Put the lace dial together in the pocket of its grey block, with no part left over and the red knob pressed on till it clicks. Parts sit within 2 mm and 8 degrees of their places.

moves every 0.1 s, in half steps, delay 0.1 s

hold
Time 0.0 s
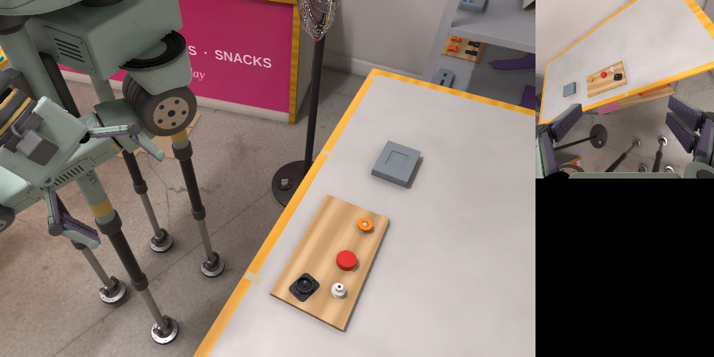C549 R456600329563577494441543432120e377632349

Re506506493
Re516512482
Re516512482
hold
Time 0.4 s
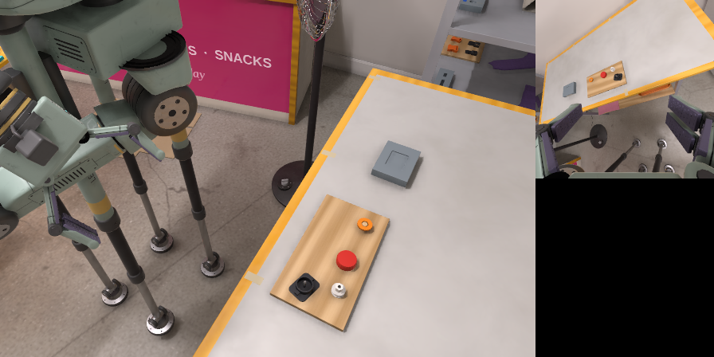C549 R456600329563577494441543432120e378633347

hold
hold
B492504500
B479511500
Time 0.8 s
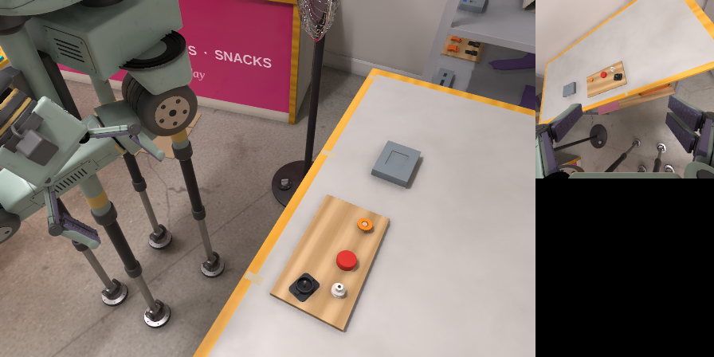C549 R456600329563577494441543432120e379634346

B466517500
B460520501
B462519501
B473514500
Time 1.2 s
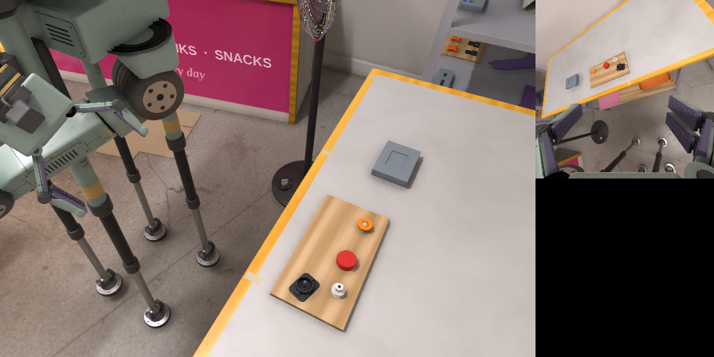C549 R448600340563577494441543432120e372634358

B487507500
hold
hold
hold
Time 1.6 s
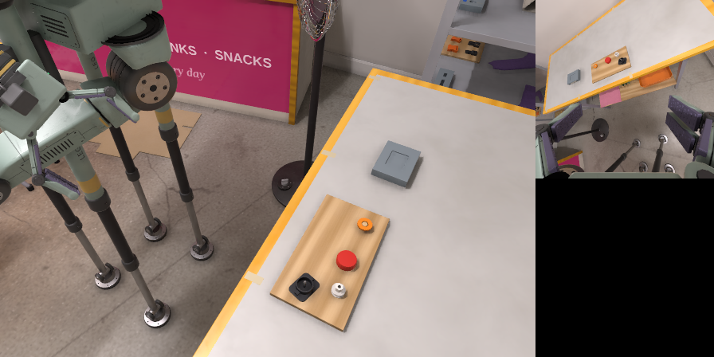C549 R443600347563577494441543432120e367634365

hold
hold
R508504499499496503460e496494502
R519510498496492506460e497486499
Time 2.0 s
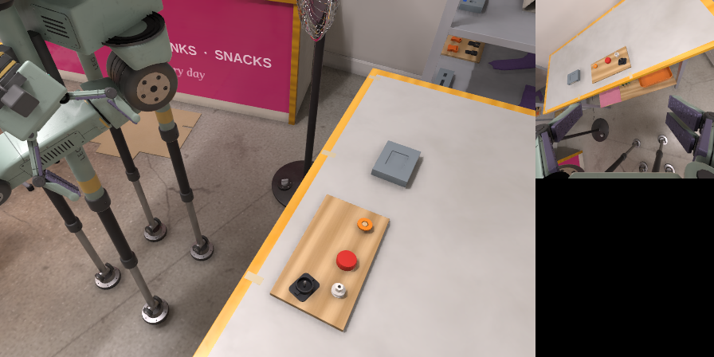C549 R444600347563578494441543431120e367634365

R534518498492486512460e490470502
R548526499489482516460e488454503
R556530498486478519460e489440500
R559532496485476520460e494432496
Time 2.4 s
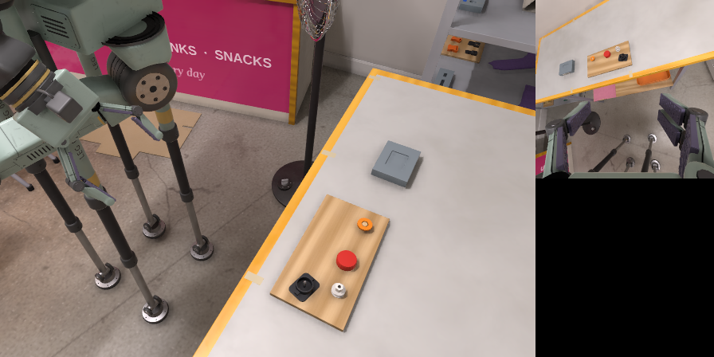C549 R452605347555583496446532423097e366627365

R562534497485476520460e498424494
R562534497484476518467e508428488
R561534495481476517500e527444471
R563534495480474515500e539460459
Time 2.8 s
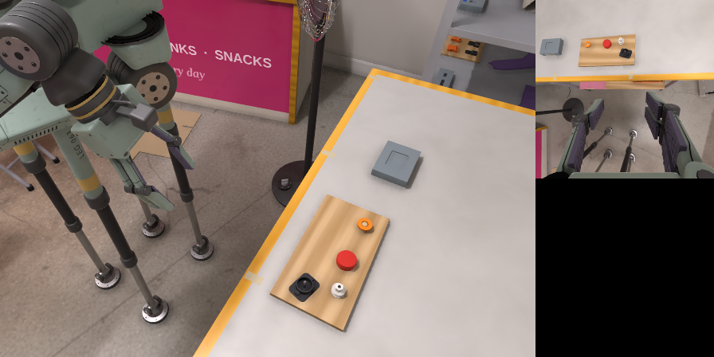C549 R465612346543590495458515411060e366611363

R566534496480474515500e548470451
R566534496480474513500e553474451
R564534496477474512500
R564532496477476512500
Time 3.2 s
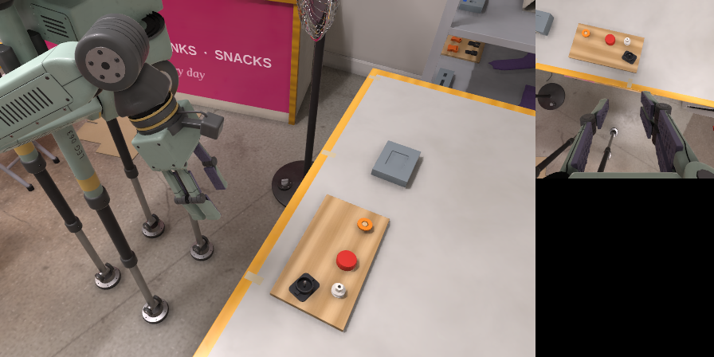C549 R479620345534593489476497403050e376604353

R564532496476476510500
R563532495475474508500
R565534494475474507500
R560534494476476504500
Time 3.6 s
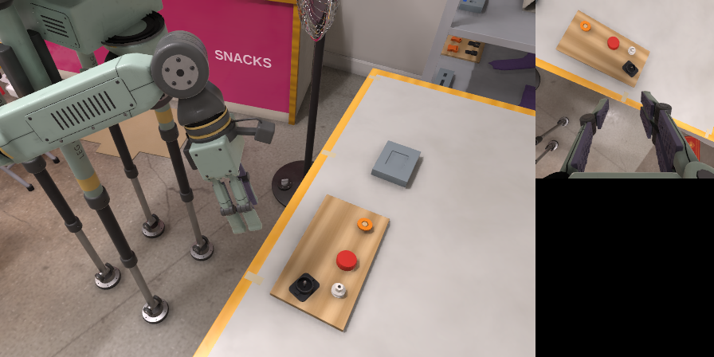C549 R493627344530593478495479402050e389599344

R555540491476474504500
R547544488476474504500
R538548486475476502500
R526546484477480501500
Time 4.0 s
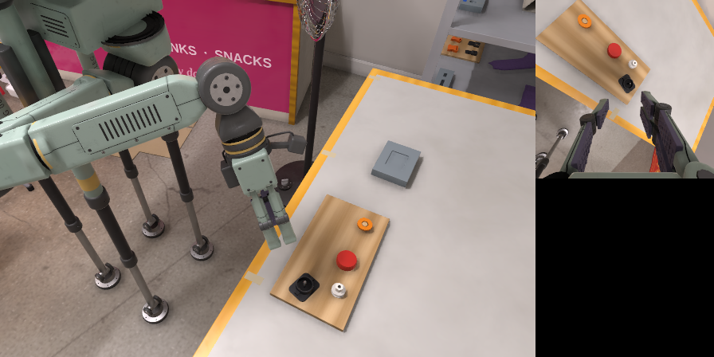C549 R505637342531589468515462409050e399597339

R516536487485484500500
R511524491491490499500
R505512496495496498500
R502504499497498499500
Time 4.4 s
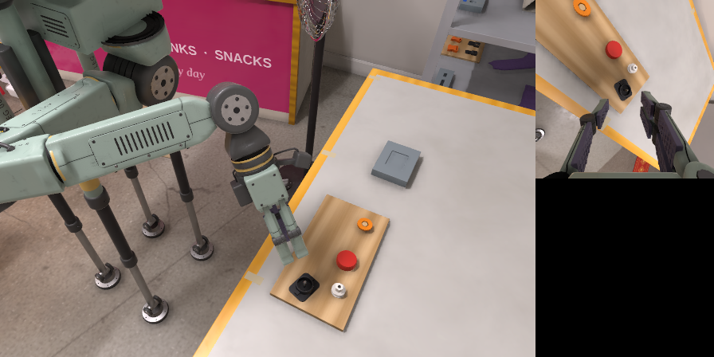C549 R508643340534586462523453415050e401600337

R500500500
hold
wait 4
R501502497503500503495
R504506494508500508500
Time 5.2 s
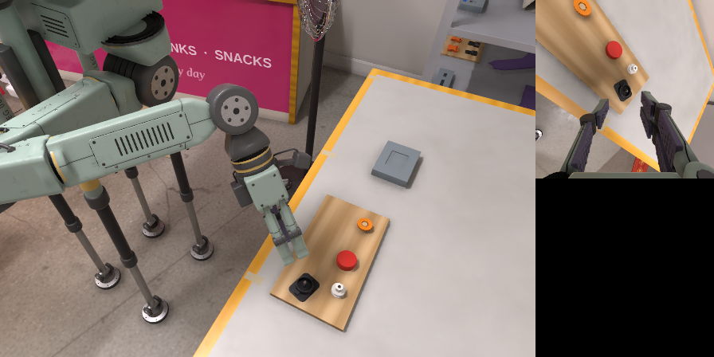C549 R508644340535585461524452416050e401600337

R509514490514500512500
R513518486517502514500
R513518486518502516500
R513518484519500518500
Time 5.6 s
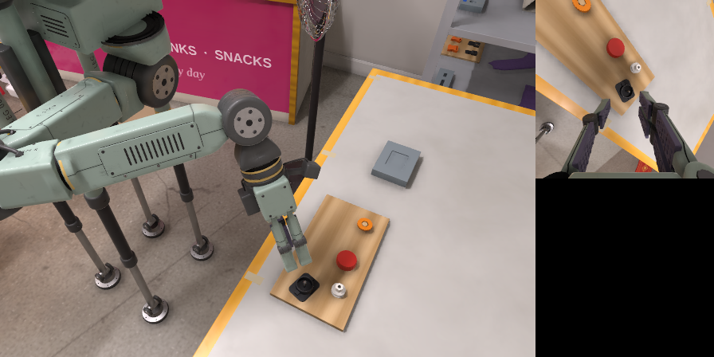C549 R510646337528591470527462411045e405600336

R513518484521500517500
R513520484521500517500
R513520486519500518500
R513518486519500518494
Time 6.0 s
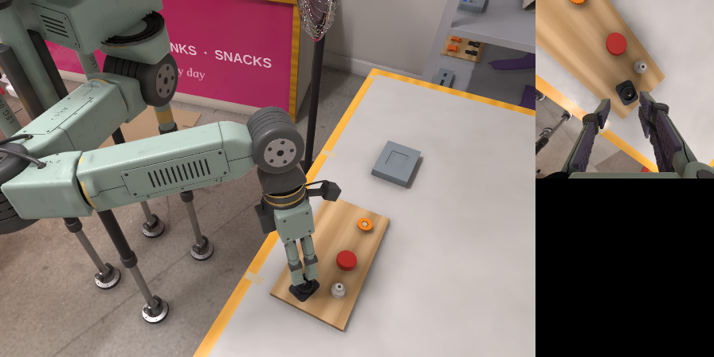C549 R513650334515598484531480407045e414600333

R513518484519502518500
R512520486517502514500
R509524492510500509500
R503526497504500505500
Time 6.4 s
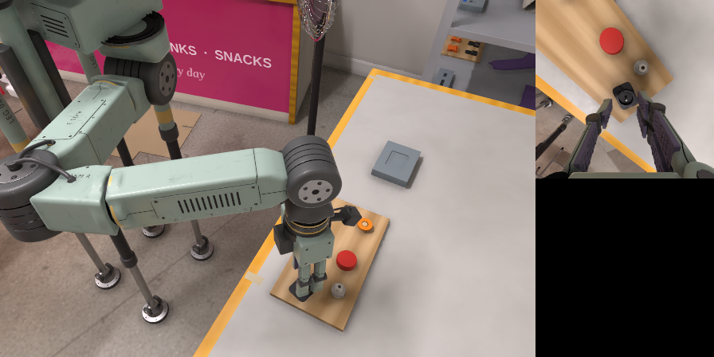C549 R515655331502600498531498405039e424602331

R499526498
R499522498
R500512500
hold
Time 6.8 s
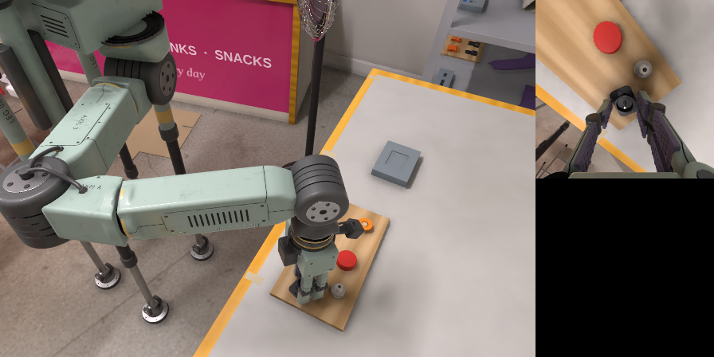C549 R516660330500600500531500405039e426604330

R500500500
R500500500500500500485
hold
hold
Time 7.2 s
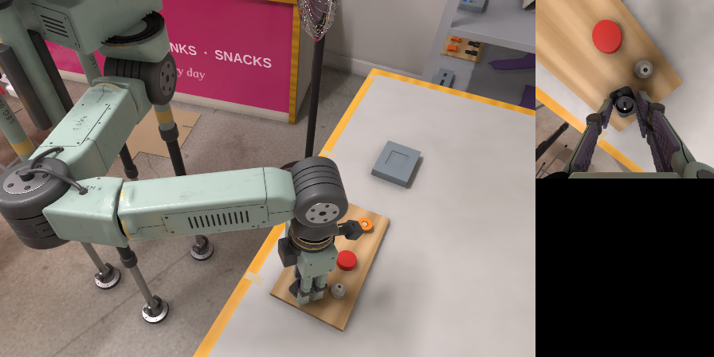C549 R516661330500600500531500405038e426604330

hold
hold
hold
R500500500500500500492
hold
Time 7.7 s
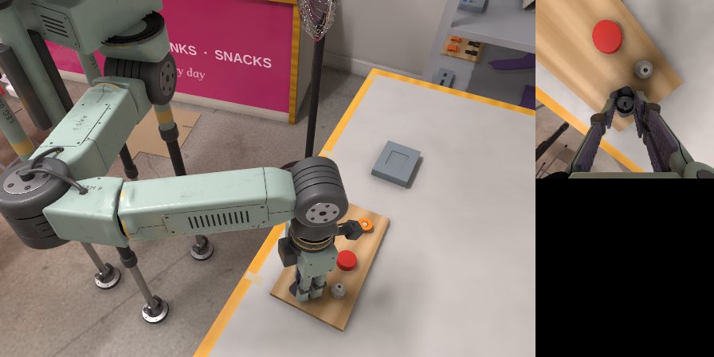C549 R516661330500600500531500405029e426604330

hold
hold
hold
R500486500
R505472507500498500500
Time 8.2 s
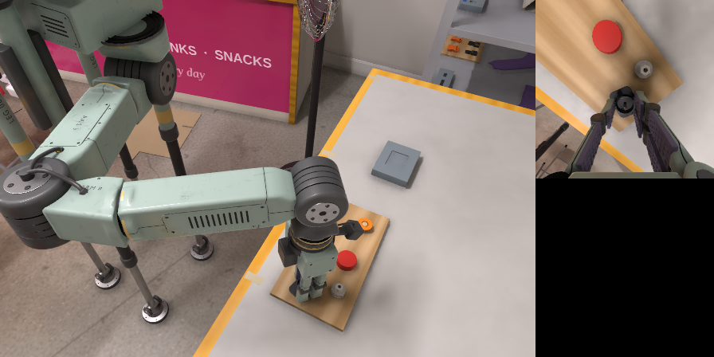C549 R516661330500600500531500405029e426604330

R521462528500494500500
R537464551500490500500
R552476571500488500500
R562492582500490500500
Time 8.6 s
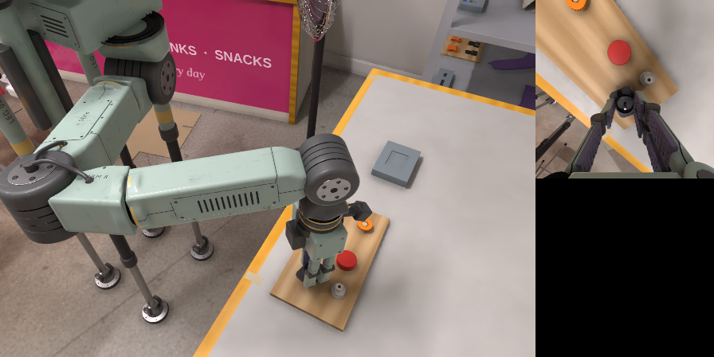C549 R520654336500600500535500406029e430601330

R563500586500492500500
R561502587500492500500
R561500585502490499500e580506509
R563500586502490499500e582502514
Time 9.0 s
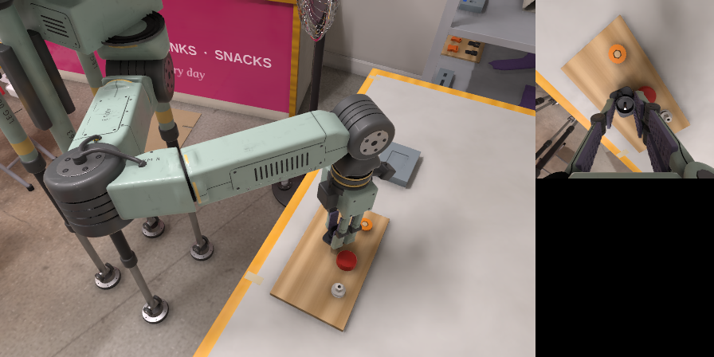C549 R534653355499600499542500409029e447598331

R562500584499492498500e585500520
R563500586499492498500e585494526
R563500586502490499500e585498531
R563500586502490499500
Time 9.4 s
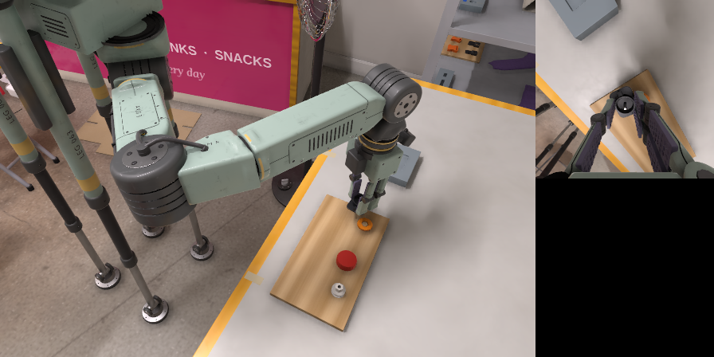C549 R547653374500600499548500412029e466598335

R562500584499492498500
R561500585499492498500
R556502578499492498500
R552504571501492497500
